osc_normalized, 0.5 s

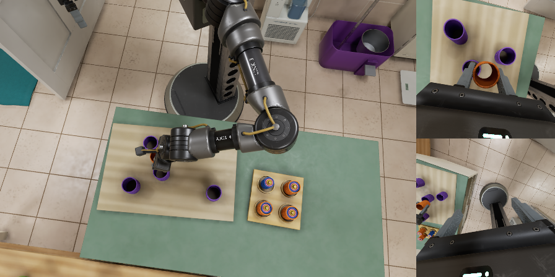R 453 59 427, 0 0 -100, 0 -100 0, 110. L 416 494 143, 32 -22 -92, -56 -83 0, 47. Camera 363 748 1101, -14 -25 -96, -91 41 3

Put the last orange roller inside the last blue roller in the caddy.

[0.000, 0.001, 0.000, 0.000, 0.000, 0.000, -1.00, -0.594, 0.418, -0.006, 0.001, 0.001, 0.513, 0.31]
